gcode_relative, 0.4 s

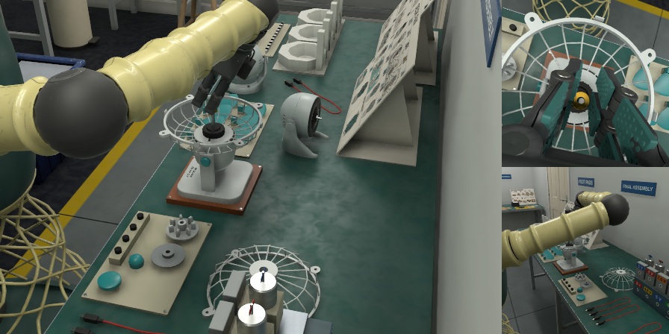R 595 73 221, -45 5 -89, 11 99 0, 19. Base. Camera 858 -1042 844, -13 81 -57, 99 15 -1

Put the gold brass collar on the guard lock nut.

G91 G1 X0.2 Y0.0 Z-3.2 A0.0 B0.0 C0.0 S0.0
